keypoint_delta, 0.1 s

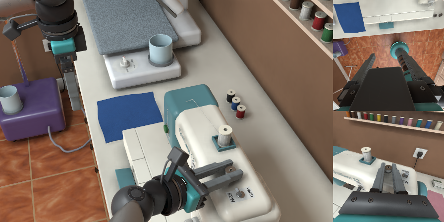R 123 632 489, 80 27 54, 56 0 -83, 19. L -193 539 623, 0 100 0, 29 0 -96, 80. Camera 935, 0 69 72, 100 1 0

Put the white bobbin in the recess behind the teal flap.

R500499499511502485490501516 L500500500
